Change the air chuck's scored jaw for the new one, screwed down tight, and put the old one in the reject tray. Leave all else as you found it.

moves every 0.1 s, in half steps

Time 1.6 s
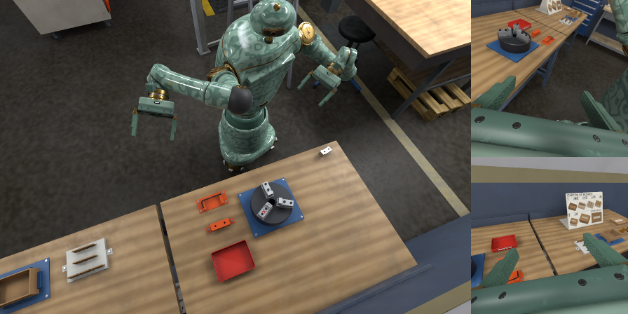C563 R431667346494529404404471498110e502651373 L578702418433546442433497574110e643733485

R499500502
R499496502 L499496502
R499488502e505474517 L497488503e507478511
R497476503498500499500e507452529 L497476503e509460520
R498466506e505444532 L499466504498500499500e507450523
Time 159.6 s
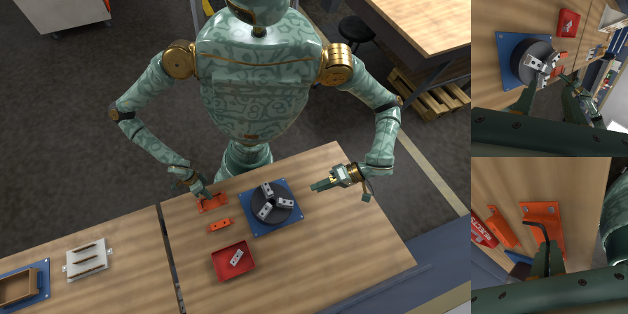C563 R473750321550580468470551581005e393677381 L570703315425565485437424486042e641677388

R502504501
R502506504498498499500
R502506504
R502504501
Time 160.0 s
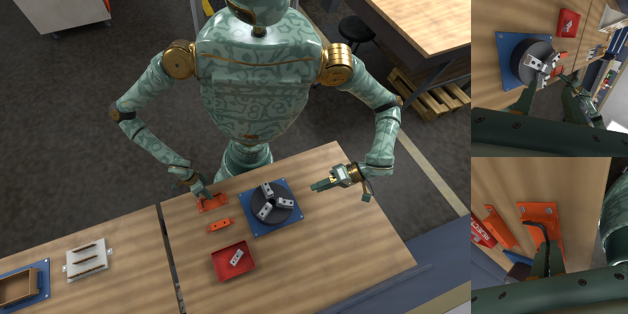C563 R473752322551580468470552580005e394677382 L569703315425565485437424486042e641677388

R502502501
hold
hold
R500500500500500500510 L509492492500500500528
L521482484
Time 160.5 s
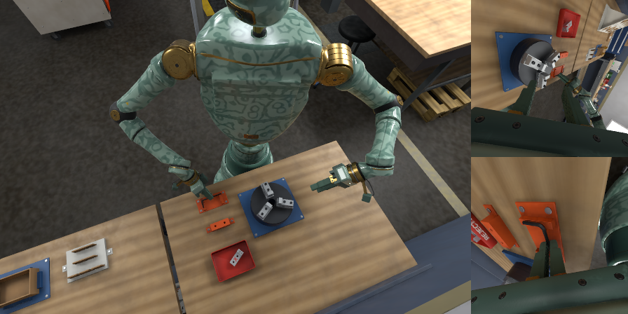C563 R473752322551580467470552580005e394678382 L570703314425565485437424486059e641677387

R496494502 L531470487
R491486505 L536462493
R485466506 L533458504
R480446499500500500540 L526458513
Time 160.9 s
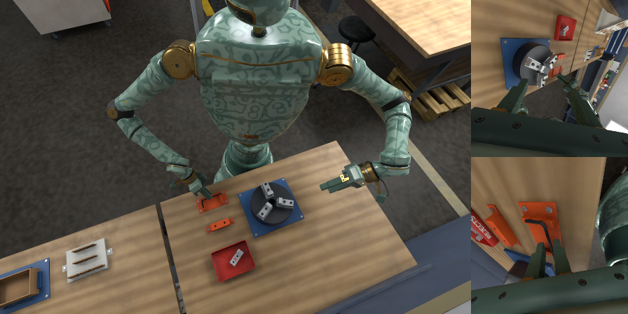C563 R471748322550580467470552580015e392675382 L577695312425565485437424486070e645670387

R474422479501500498540 L514468521
R469404459501500498527 L503480525
R468398464 L497490516
R471402482
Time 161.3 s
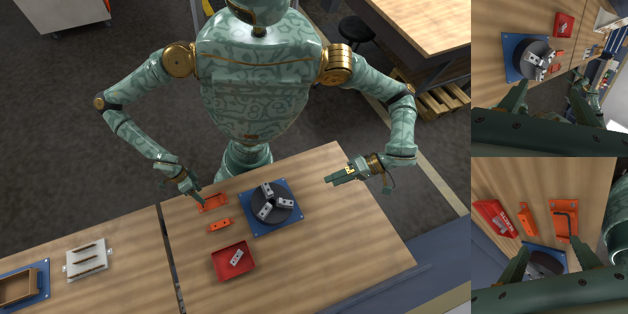C563 R465729316551580468470552580071e386663381 L579690316425565485437424486070e647667391

R486426514
R500450536
R503476528
R501492511
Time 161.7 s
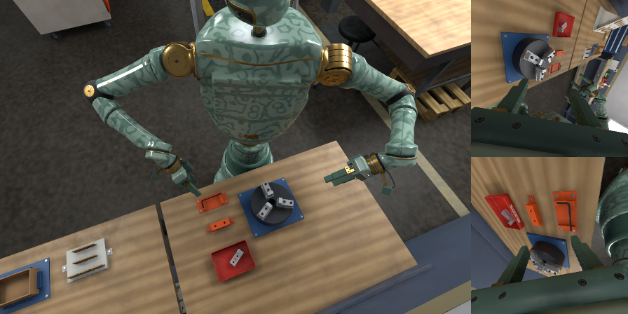C563 R463718321551580468470552580071e382655385 L579690316425565485437424486070e647667390

hold
hold
hold
R502500501
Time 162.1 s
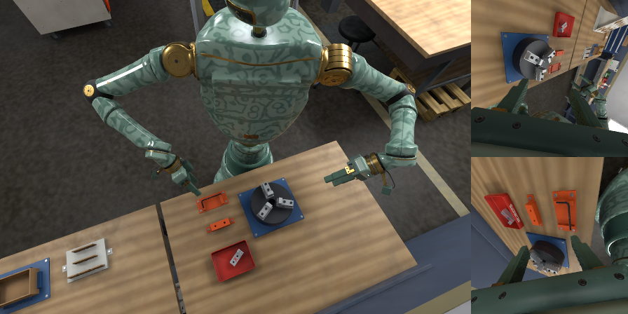C563 R463718321551580468470552580071e382655385 L579690316425565485437424486070e647667390

hold
hold
hold
hold
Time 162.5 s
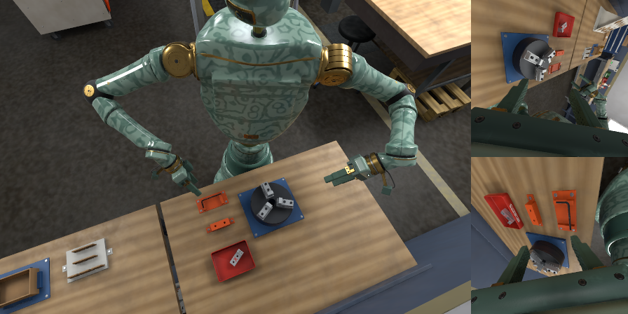C563 R463718321551580468470552580071e382655385 L579690316425565485437424486070e647667390

hold
hold
hold
hold
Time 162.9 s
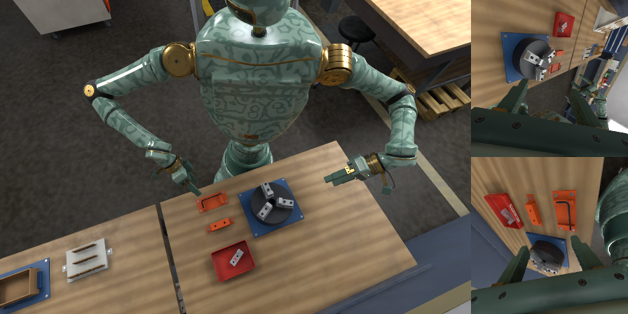C563 R463718321551580468470552580071e382655385 L579690316425565485437424486070e647667390

done
